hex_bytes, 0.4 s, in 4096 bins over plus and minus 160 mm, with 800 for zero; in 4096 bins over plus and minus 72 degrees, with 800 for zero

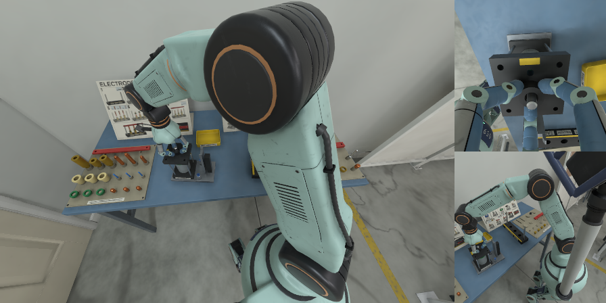R -203 482 352, 2 100 1, 58 -2 81, 24, tips 0 -18 146, 17 10 147, -19 12 147. Base. Head -24 54. Camera 1520, 0 81 58, 100 0 0

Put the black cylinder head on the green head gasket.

8067F18297FC7FA7F9EEF800800800800800800800800800800800800800800
